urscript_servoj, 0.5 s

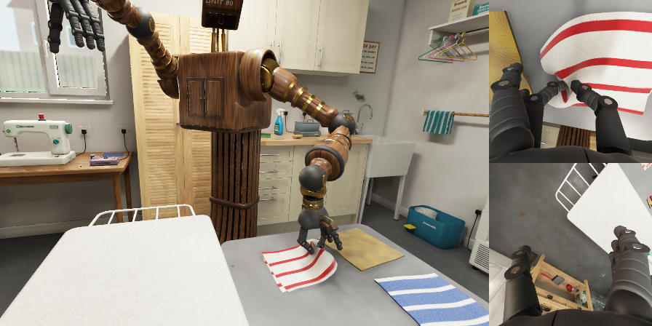R joints 111 -21 3 8 -112 -67, 676 14 1334, 0 0 -100, 0 100 0, 126, tips 0 -75 145, 23 74 147, 0 74 147, -23 74 147. L joints -23 59 99 51 -78 146, 323 543 779, -9 9 -99, 72 -68 -13, 0, tips 0 8 144, 23 -78 145, 0 -9 146, -23 -77 145. Torso joints 806. Camera 1038 668 1220, -86 -45 -24, -47 88 3
servoj([1.9329, -0.3659, 0.0557, 0.1376, -1.9634, -1.1733]) # right
rq_move(0) # right
set_thumb([0.000, -0.075, 0.145]) # right
set_index([0.023, 0.074, 0.147]) # right
set_middle([0.000, 0.074, 0.147]) # right
set_ring([-0.023, 0.074, 0.147]) # right
servoj([-0.4096, 1.0263, 1.7335, 0.8983, -1.3526, 2.5553]) # left
rq_move(255) # left
set_thumb([0.000, 0.008, 0.144]) # left
set_index([0.023, -0.078, 0.145]) # left
set_middle([0.000, -0.009, 0.146]) # left
set_ring([-0.023, -0.077, 0.145]) # left
set_torso([0.806])

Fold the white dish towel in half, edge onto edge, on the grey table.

servoj([1.9351, -0.3659, 0.0517, 0.1383, -1.9614, -1.1735]) # right
servoj([-0.4047, 0.9940, 1.7350, 0.8573, -1.3715, 2.5547]) # left
set_thumb([0.000, -0.006, 0.137]) # left
set_middle([0.000, 0.014, 0.134]) # left
set_ring([-0.023, -0.078, 0.145]) # left
